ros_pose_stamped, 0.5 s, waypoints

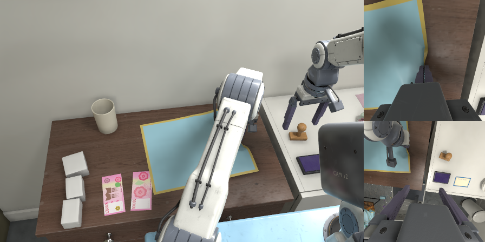R 619 -201 232, 0 0 -100, 6 -100 0, 80. L 752 -84 13, 1 2 -100, 6 -100 -2, 2. Camera 75 224 942, 64 -9 -76, -15 -99 0
right_pose: {position: {x: 0.6189, y: -0.2012, z: 0.2321}, orientation: {x: -1.000, y: -0.028, z: 0.000, w: 0.000}}
right_gripper: {position: 0.0800}
left_pose: {position: {x: 0.7522, y: -0.0843, z: 0.0127}, orientation: {x: -1.000, y: -0.028, z: -0.003, w: 0.012}}
left_gripper: {position: 0.0016}

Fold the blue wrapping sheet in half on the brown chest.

right_pose: {position: {x: 0.6192, y: -0.2013, z: 0.2319}, orientation: {x: -1.000, y: -0.028, z: 0.000, w: 0.000}}
left_pose: {position: {x: 0.7504, y: -0.0816, z: 0.0230}, orientation: {x: -0.999, y: -0.029, z: -0.003, w: -0.016}}
left_gripper: {position: 0.0000}
